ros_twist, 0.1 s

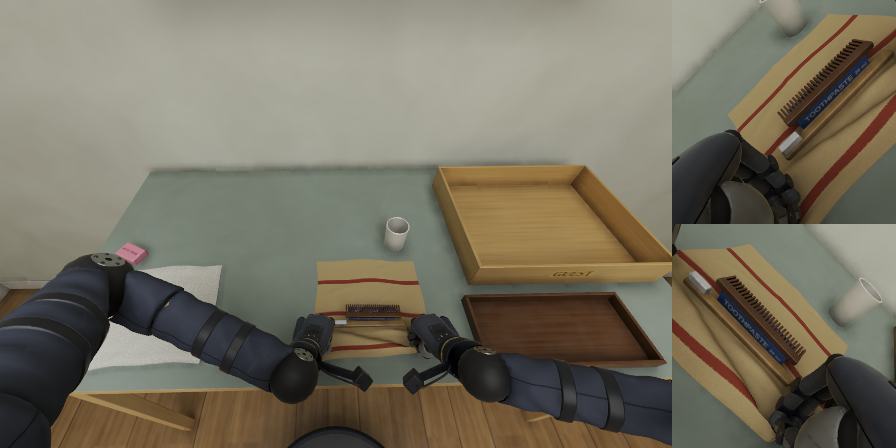R 346 -181 14, 3 1 -100, 97 23 3, 0, tips 16 51 118, 21 56 124, 4 55 124, -13 53 122, -28 55 109. L 345 26 15, 3 -1 -100, -98 19 -3, 0, tips 15 -43 124, 21 -55 125, 4 -53 125, -13 -50 122, -28 -50 110. Base. Head 0 49. Camera 127 0 675, 66 0 -75, 0 -100 0

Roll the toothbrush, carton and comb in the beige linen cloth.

right_twist: {linear: {x: 0.000, y: 0.000, z: 0.000}, angular: {x: 0.00, y: 0.00, z: 0.00}}
right_gripper: {position: 0.000}
right_thumb: {thumb_x: -0.003, thumb_y: 0.013, thumb_z: -0.011}
right_index: {index_x: -0.002, index_y: -0.015, index_z: -0.005}
right_middle: {middle_x: 0.000, middle_y: 0.000, middle_z: 0.000}
right_ring: {ring_x: 0.000, ring_y: -0.011, ring_z: 0.008}
right_little: {little_x: -0.001, little_y: -0.014, little_z: 0.000}
left_twist: {linear: {x: 0.000, y: 0.000, z: 0.000}, angular: {x: 0.00, y: 0.00, z: 0.00}}
left_gripper: {position: 0.000}
left_thumb: {thumb_x: -0.001, thumb_y: -0.014, thumb_z: -0.001}
left_index: {index_x: 0.000, index_y: 0.000, index_z: 0.000}
left_middle: {middle_x: 0.000, middle_y: 0.013, middle_z: 0.000}
left_ring: {ring_x: 0.000, ring_y: 0.000, ring_z: 0.000}
left_little: {little_x: 0.000, little_y: 0.000, little_z: 0.000}
cmd_vel: {linear: {x: 0.000, y: 0.000}, angular: {z: 0.00}}
head: {pan: 0.00, tilt: 0.00}
